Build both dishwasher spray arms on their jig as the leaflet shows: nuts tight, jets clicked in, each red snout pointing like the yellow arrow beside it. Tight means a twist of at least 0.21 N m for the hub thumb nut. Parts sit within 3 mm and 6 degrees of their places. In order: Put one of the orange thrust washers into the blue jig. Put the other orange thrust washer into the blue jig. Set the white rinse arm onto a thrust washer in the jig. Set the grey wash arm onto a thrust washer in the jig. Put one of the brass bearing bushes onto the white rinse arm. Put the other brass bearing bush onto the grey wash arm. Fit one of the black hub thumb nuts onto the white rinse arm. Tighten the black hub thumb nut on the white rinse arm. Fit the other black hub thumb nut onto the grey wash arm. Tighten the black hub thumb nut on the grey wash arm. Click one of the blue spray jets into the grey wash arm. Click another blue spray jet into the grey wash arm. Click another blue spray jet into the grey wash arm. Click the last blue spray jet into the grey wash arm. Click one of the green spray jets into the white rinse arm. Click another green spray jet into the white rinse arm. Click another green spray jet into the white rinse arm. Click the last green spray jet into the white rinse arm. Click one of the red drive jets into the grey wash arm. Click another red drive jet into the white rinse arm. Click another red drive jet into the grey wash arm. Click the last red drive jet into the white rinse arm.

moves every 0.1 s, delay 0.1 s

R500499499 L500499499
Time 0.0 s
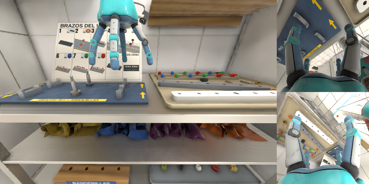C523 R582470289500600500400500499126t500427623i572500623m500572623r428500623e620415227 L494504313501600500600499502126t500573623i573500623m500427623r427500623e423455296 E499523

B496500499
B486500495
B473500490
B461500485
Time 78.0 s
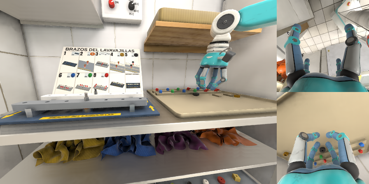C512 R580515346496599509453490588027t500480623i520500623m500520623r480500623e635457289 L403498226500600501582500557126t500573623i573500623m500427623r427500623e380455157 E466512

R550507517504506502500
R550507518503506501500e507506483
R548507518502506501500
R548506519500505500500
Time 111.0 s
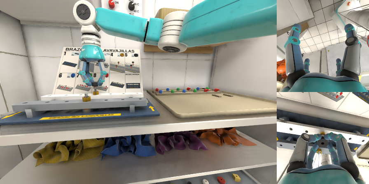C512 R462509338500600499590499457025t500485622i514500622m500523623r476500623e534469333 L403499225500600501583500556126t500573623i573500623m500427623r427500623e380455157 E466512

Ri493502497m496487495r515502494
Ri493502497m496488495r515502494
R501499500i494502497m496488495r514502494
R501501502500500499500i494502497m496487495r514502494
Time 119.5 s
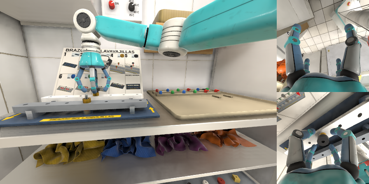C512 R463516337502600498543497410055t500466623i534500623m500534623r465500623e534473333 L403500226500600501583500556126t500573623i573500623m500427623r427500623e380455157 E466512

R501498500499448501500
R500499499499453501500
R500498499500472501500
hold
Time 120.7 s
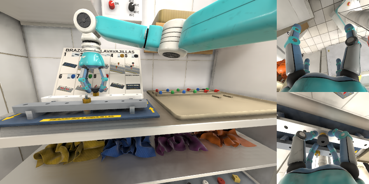C512 R463516337502600498592498462037t500475623i526500623m500526623r474500623e534474333 L403500226500600501582500557126t500573623i573500623m500427623r427500623e380455156 E466512

Rt500505500i495500500m500495500r505500500
Rt500505500i495500500m500495500r505500500
Rt500505500i495500500m500495500r505500500
Rt500500499i499500500m500499500r505500500
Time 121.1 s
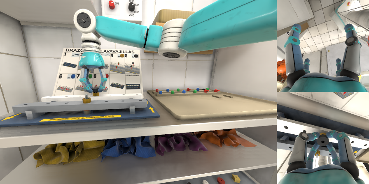C512 R463515337502600498592498462029t500479624i521500624m500522624r479500624e534474333 L403500226500600501582500557126t500573623i573500623m500427623r427500623e380455157 E466512

Rt500504498i495500498m500494498r505500498
Rt500509496i489500495m500488495r510500495
Rt500512495i485500493m500485493r514500493
Rt500509496i488500495m500488494r511500495
hold
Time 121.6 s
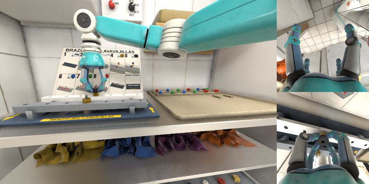C512 R463516337502600498592497462026t500480623i520500623m500520623r480500623e534474333 L403500226500600501583500557126t500573623i573500623m500427623r427500623e380455156 E466512

Rm500489495
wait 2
R501498499500521500500
R501498499500543499500e500498500
R500498499501551499500
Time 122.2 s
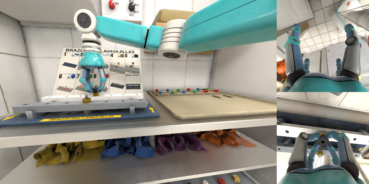C512 R463516337502600497576497435026t500480623i520500623m500520623r480500623e534474333 L403500226500600501582500557126t500573623i573500623m500427623r427500623e380455156 E466512

R500498499501552499500
R501498499500551499500e499499500
R500498499500552499500
R500498499501551499500
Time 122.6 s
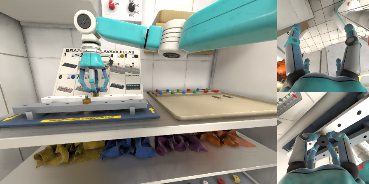C512 R463516337502600498518497402026t500481623i520500623m500520623r480500623e534474333 L403500226500600501582500557126t500573623i573500623m500427623r427500623e380455156 E466512

R500498499501551499500
R500498499500552499500e499498500
R500498499500552499500
R500497499500552499500t500510496i486500494m500486494r512500495
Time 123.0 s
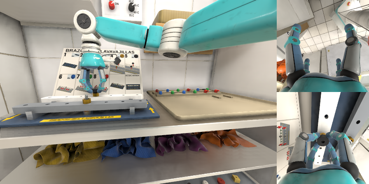C512 R463516337502600498444499417026t500480623i520500623m500520623r480500622e534474333 L403500226500600501583500556126t500573623i573500623m500427623r427500623e380455156 E466512

R500497499500552499500i485500493r513500494
R500498499501551499500t500512495i484500492m500484493r515500493e499497500
R500498499501552499500
R500497499500552499500
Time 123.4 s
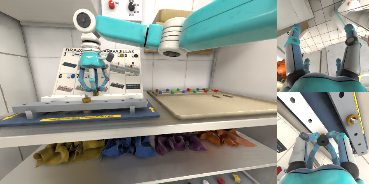C512 R463515337502600498400502491026t500481623i520500623m500520623r480500622e534472333 L403499225500600501583500557126t500573623i573500623m500427623r427500623e380455157 E466512

R500497499500551499500
R500497499501552499500
R500497499501552499500e500497500
R500497499500552499500t500508496i489499495m501490496r510499496
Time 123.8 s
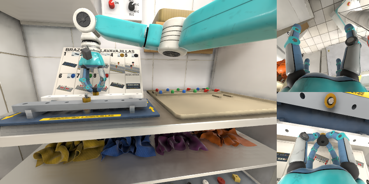C512 R463515337502600498417503555026t500481623i519500623m500520623r480500622e534473333 L403499226500600501582500557126t500573623i573500623m500427623r427500623e380455157 E466512

R500497499500551499500t500509496i489499495m501489495r511499495
R501497499501551500500m501490496r510499496
R501497499501552499500i489499495m501489495r511499495
R500497500500552499500e499497499
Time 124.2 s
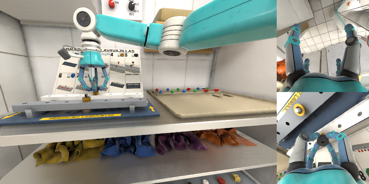C512 R463515337502600498489502599026t500481623i520500623m500520623r480500623e534472333 L403499226500600501582500557126t500573623i573500623m500427623r427500623e380455156 E466512

R500497500500552499500 Le500499499
R501498499501551499500e500498500
R501497499501551499500
R501497499501551499500
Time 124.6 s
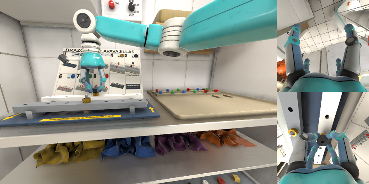C512 R464516337502600498561500579026t500481623i520500623m500520623r480500623e534473333 L403500226500600501582500557126t500573623i573500623m500427623r427500623e380455156 E466512

R501497499500548500500
R500497499500530499500
R501497499500511500500
hold
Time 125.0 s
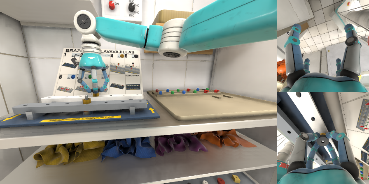C512 R463516337502600497590499543026t500481623i520500623m500520623r480500623e534474333 L403500226500600501583500557126t500573623i573500623m500427623r427500623e380455156 E466512

hold
Ri488499495m501488495r512499495
Ri488499495r512499495
Rt500510496i487499495r512499495
R501496499i487499494m501487494r513499494
Rt500510495i487499494r513499494
Ri487499494r513499494
Ri486499494r513499494
Ri486499494m501486494r513499494
Rt500505498i493499497m500493497r507499497
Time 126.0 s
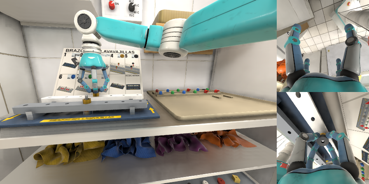C512 R464516337501600497590500543026t500480623i520500623m500520623r480500623e534474333 L403500226500600501582500557126t500573623i573500623m500427623r427500623e380455156 E466512

Rt500500501i500500501m500500501r501500500
Rt500499500i502500500m500502500r499500500
Rt500498500i502500500m500503500r497500500
Rt500497499i503500499m500503499r496500499
Rt500495500i504500500m500504500r495500500
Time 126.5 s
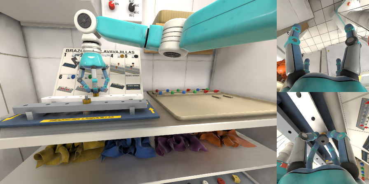C512 R464516337501600497590500543032t500478623i523500623m500523623r477500623e534473333 L403500226500600501582500557126t500573623i573500623m500427623r427500623e380455156 E466512

Rt500496500i504500500
hold
Rm500502500
hold
R500499499500488500500
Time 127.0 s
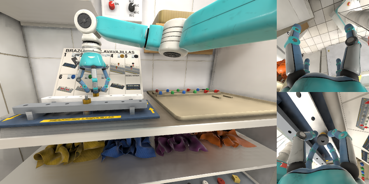C512 R464516337501600497590500543039t500474623i526500623m500526623r474500623e534473333 L403500226500600501582500557126t500573623i573500623m500427623r427500623e380455156 E466512

R500499499500468500500
R501499499500454501500
R501498499500449501500
R500498500500448501500
